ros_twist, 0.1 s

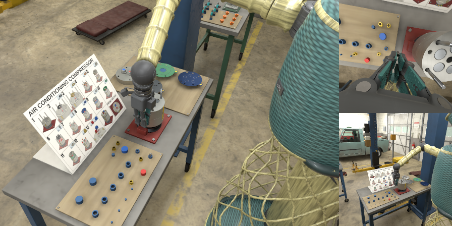R 648 -65 146, 1 1 -100, -48 -88 -2, 7. Camera 567 762 991, -2 -72 -69, -100 -4 7

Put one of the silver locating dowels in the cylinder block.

twist: {linear: {x: 0.015, y: -0.145, z: 0.103}, angular: {x: 0.02, y: 0.00, z: -1.63}}
gripper: {position: 0.000}
